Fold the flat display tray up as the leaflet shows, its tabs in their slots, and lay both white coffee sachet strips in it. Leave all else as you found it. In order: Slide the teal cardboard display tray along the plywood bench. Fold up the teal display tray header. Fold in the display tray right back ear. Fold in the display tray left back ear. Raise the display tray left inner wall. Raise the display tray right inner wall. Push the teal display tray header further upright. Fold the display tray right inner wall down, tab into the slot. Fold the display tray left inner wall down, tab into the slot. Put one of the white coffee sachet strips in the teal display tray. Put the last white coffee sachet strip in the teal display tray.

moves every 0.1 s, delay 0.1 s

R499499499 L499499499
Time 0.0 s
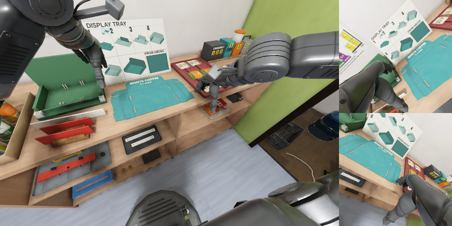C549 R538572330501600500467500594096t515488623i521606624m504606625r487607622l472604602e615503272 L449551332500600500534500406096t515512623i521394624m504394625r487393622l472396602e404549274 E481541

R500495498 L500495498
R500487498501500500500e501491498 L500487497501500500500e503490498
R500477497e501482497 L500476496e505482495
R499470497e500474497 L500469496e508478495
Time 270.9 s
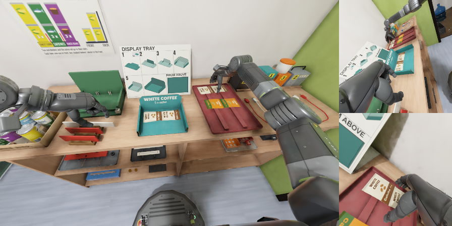C548 R575611407499600500486500599092t515493624i521601625m504600625r487601622l472600604e588568307 L434583313512599509419515444029t515484624i515423625m507456574r490459566l478461560e362558237 E495544

R502504510
R501501505
R501500501
hold
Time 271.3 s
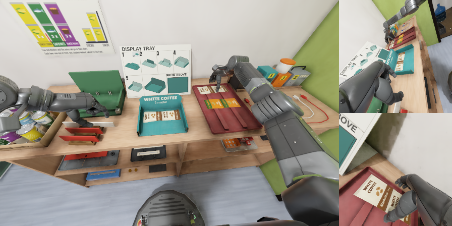C548 R576613411500600500486500599092t515493624i521601625m504600625r487601622l472600604e582566309 L434583313512599509419515444029t515484624i515423625m507456574r490459566l478461560e363558237 E495544

hold
hold
hold
R500499499
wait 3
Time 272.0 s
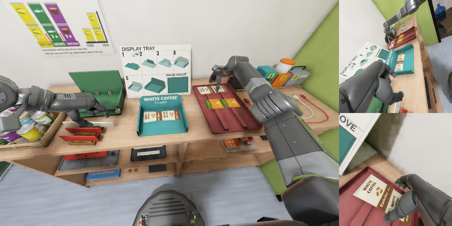C548 R576613411500600500486500599092t515493624i521601625m504600625r487601622l472600604e582566309 L434583313512599509419515444029t515484624i515423625m507456574r490459566l478461560e363558237 E495544

R500500498
R499502496
R500505495
R500505495
R500505496
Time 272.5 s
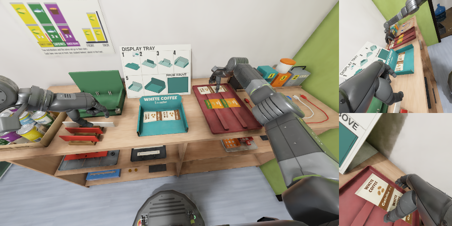C548 R575615410500600500486500599092t515493624i521601625m504600625r487601622l472600604e585568308 L434583313512599509419515444029t515484624i515423625m507456574r490459566l478461560e363558237 E495544

R500505497
R501505497
R500504497
R500505497
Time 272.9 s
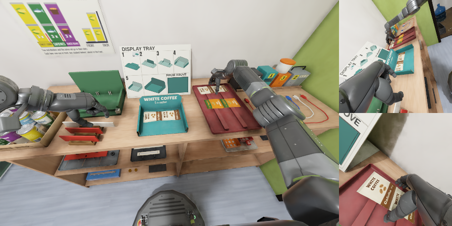C548 R575617409500600500486500599092t515493624i521601625m504600625r487601622l472600604e586570307 L434583313512599509419515444029t515484624i515423625m507456574r490459566l478461560e363558237 E495544

R500506498
R501506498
R501504497
R501503497
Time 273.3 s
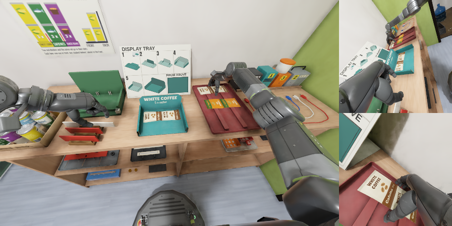C548 R575620408500600500486500599092t515493624i521601625m504600625r487601622l472600604e586571307 L434583313512599509419515444029t515484624i515423625m507456574r490459566l478461560e363558237 E495544

R501503496
R500502496
hold
hold
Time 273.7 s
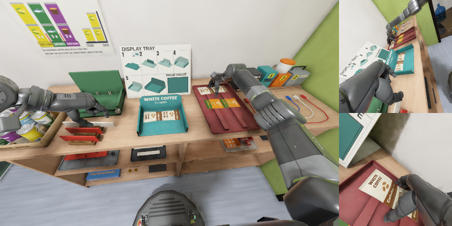C548 R575621408500600500486500599092t515493624i521601625m504600625r487601622l472600604e588572306 L434583313512599509419515444029t515484624i515423625m507456574r490459566l478461560e363558237 E495544

hold
Rt500504500i500497500m500497500r500498500l500498501
R500499499t500509500i500491500m500491500r500492500l500493503
Rt500503500i500498500m500499500r500494500l500495502
Rt500506501i500497500m500498500r500493500l500495502
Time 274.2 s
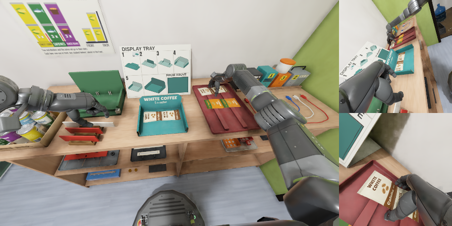C548 R575621407500600500486500599080t515500624i521594625m504595625r487595622l472595607e588572306 L434583313512599509419515444029t515484624i515423625m507456574r490459566l478461560e363558237 E495544

Rt500503500i500497500m500496500r500498500l500501500
Rt500504500m500495500r500496500l500497501
Ri500495500m500495500
Ri500499500m500499500r500495500l500494502
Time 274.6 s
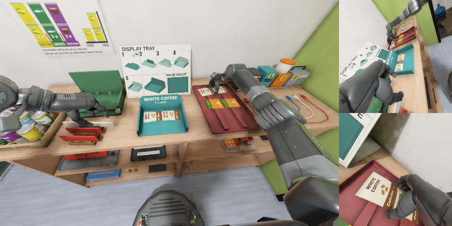C548 R575621407500600500486500599074t515502624i521591625m504591625r487591622l472592608e588572306 L434583313512599509419515444029t515484624i515423625m507456574r490459566l478461560e363558237 E495544

Rt500507500i500496500m500498500r500495500
Rt501512500i500494500m500497500l500497501
Rt501512500m500496500r500497500l500498500
Rt500509500i500494500m500495500r500495500l500496500
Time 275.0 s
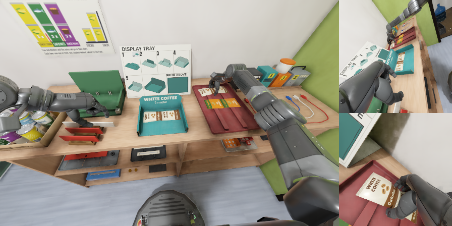C548 R575621407500600500486500599062t515511625i521587625m504589625r487587622l472588609e588572306 L434583313512599509419515444029t515484624i515423625m507456574r490459566l478461560e363558237 E495544

Ri500495500m500495500r500493500l500494500
Rt500502500m500495500r500493500l500494500
Ri500497500m500496500r500494500l500495500
Rm500497500r500495500l500497500
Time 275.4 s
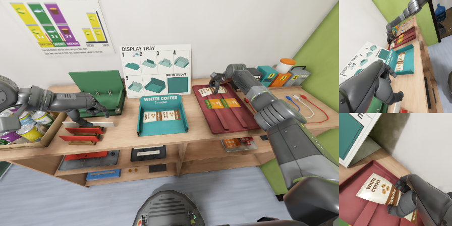C548 R575621407500600500486500599053t515514625i521582625m504583625r487580622l472581609e588572306 L434583313512599509419515444029t515484624i515423625m507456574r490459566l478461560e363558237 E495544

Ri500498500l500497500
Rm500498500r500497500
Ri500498500r500497500l500498500
hold
R500498499m500499500l500498500
R500496499r500498500
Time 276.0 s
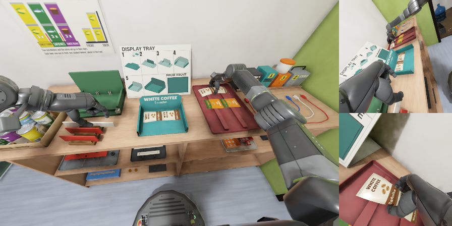C548 R575621408500600500486500599051t516514625i521580625m504580625r487576622l472577609e588572306 L434583313512599509419515444029t515484624i515423625m507456574r490459566l478461560e363558237 E495544

R500494499
R501492499m500499500
R501490499
R501488499i500499500
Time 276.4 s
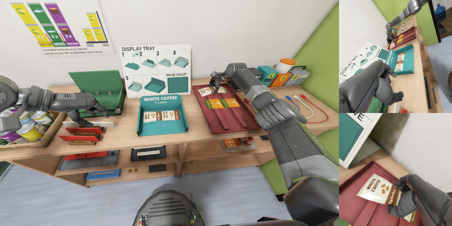C548 R575618407500600500486500599050t516514625i521580625m504579625r487574622l472576609e588571306 L434583313512599509419515444029t515484624i515423625m507456574r490459566l478461560e363558237 E495544

R501485499
R501484498l500499500e503490500
R500482496r500499500
R500480494
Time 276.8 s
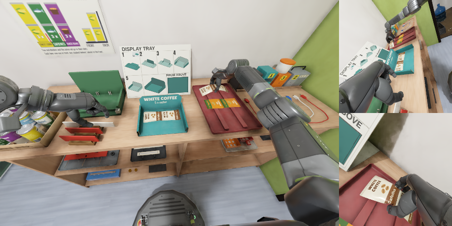C548 R576614407500600500486500599049t516515625i521579625m504579625r487574622l472576609e590568306 L434583313512599509419515444029t515484624i515423625m507456574r490459566l478461560e362557236 E495544

R500479493
R501478493
R500478492m500499500
R501480490
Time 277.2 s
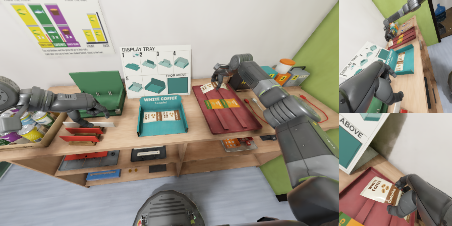C548 R579602411500600500486500599049t516515625i521579625m504579625r487574622l472575609e597562310 L438579319512599509419515443029t515484624i515423625m507456574r490459566l478461560e367553242 E495544

R501484490i500499500
R501491494
R500496497499500500500t499501500r500499500
Rl500499500
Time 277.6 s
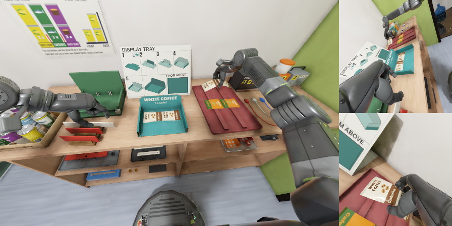C548 R580597408500600500486500599049t516515625i521578625m504578625r487574622l472575609e600561309 L438579319512599509419515443029t515484624i515423625m507456574r490459566l478461560e367553242 E495544

hold
Rt500501500
Ri500499500
Rm500499500
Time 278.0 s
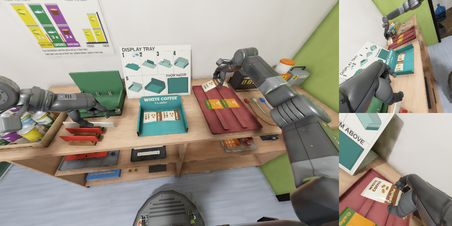C548 R579597408500600499486501599048t515515625i521578625m504578625r487573622l472574609e600561309 L438579319512599509419515443029t515484624i515423625m507456574r490459566l478461560e367553242 E495544

hold
R500498497t500501500r500499500
R500498493l500499500
R500497487501501500500
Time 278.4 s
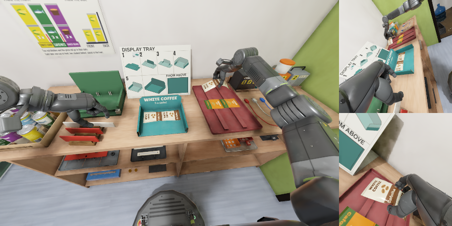C548 R579597407501600499486501599047t515515625i520578625m504577625r487573622l472574609e601561308 L438579319512599509419515443029t515484624i515423625m507456574r490459566l478461560e367553242 E495544

R500496482t500501500
R499494477
R499494474i500499500
R498493472t500501500
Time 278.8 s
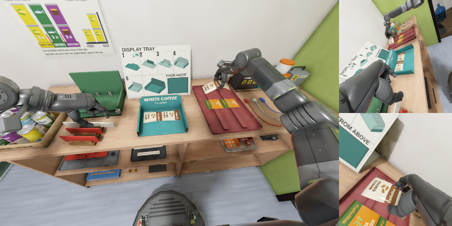C548 R579595399501600501487500599047t515516625i520577625m504577625r487572622l472574609e608563302 L438579319512599509419515443029t515484624i515423625m507456574r490459566l478461560e367553242 E495544

R497494469499501500500
R496494468m500499500r500499500e521497482
R496494469
R496494470500500500500t500501500
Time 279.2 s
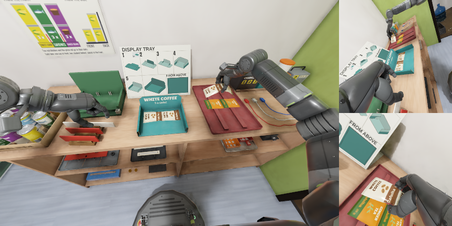C548 R577593386501600500488500599046t515516625i520577626m504576625r487572622l472574609e616562295 L438579319512599509419515443029t515484624i515423625m507456574r490459566l478461560e366553242 E495544

R495494472t500502500l500499500
R495494472500501500500
R494494473i501499500r500499499
R493495473
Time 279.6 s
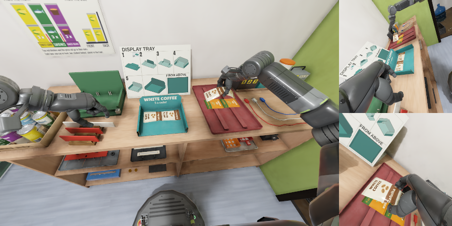C548 R575591377501600501489499599045t515517625i521577626m504576625r487572622l472573609e622562289 L438579319512599509419515443029t515484624i515423625m507456574r490459566l478461560e366553242 E495544

R490496473m500499500
R486497473i500499500r500499500l500499500
R482497474
R479497475499501500500i500499500
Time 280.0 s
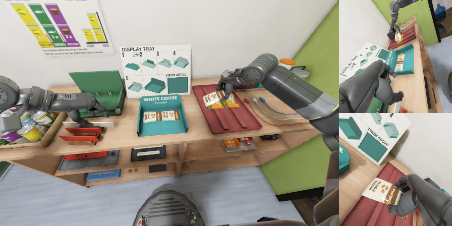C548 R570590367501600501489499599044t515517625i521576626m504575625r487571621l472572609e625562286 L438579319512599509419515443029t515484624i515423625m507456574r490459566l478461560e366553242 E495544

R476497477t500502500i500499500r500499500
R474497478
R473497480
R472497481i500499500m500499500r500499500e493499510
